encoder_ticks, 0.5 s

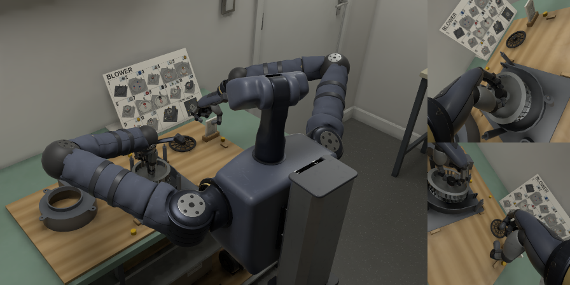R joints 125 54 -126 110 94 -42 21, 542 -196 185, 0 0 -100, 83 56 0, 18, tips 17 23 106, 17 70 108, 6 43 74, -10 40 66, -21 39 60. L joints 107 34 -115 113 62 -50 66, 526 56 110, 0 1 -100, -89 45 0, 21, tips 16 -29 124, 23 -65 125, 6 -65 125, -10 -41 58, -22 -41 53. Torso joints 630. Base. Camera -538 649 1050, 64 -52 -57, -62 -79 2
3468,2659,618,3301,3119,1570,2282,18,17,23,106,17,70,108,6,43,74,-10,40,66,-21,39,60,3264,2431,741,3335,2748,1474,2803,21,16,-29,124,23,-65,125,6,-65,125,-10,-41,58,-22,-41,53,630,0,0,2048

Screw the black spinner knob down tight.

3469,2660,618,3302,3119,1570,2282,19,17,23,107,17,70,108,6,43,74,-10,40,65,-21,39,59,3240,2470,754,3225,3168,1635,2042,6,15,-38,122,22,-60,124,6,-60,123,-10,-42,56,-22,-41,51,630,0,0,2048
